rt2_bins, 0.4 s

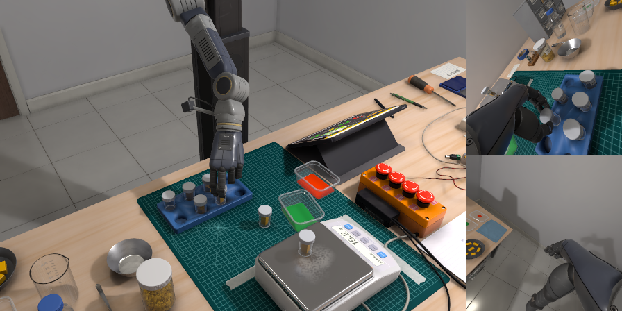R 553 3 1233, 0 0 -100, 100 0 0, 96, tips 15 -12 123, 21 106 124, 4 106 125, -13 107 122, -28 104 102. L 120 377 814, 3 4 -100, -64 -77 -5, 24, tips 15 -28 124, 24 -68 125, 6 -68 125, -10 -43 56, -22 -42 51. Camera 526 1062 1516, -43 -67 -61, -83 55 -1

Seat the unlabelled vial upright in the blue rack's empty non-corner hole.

0 128 128 128 128 128 128 0 128 128 128 128 128 128 128 128 128 128 128 128 128 128 128 128 128 122 128 128 128 230 128 128 128 128 128 128 128 128 128 128 128 128 128 128 128
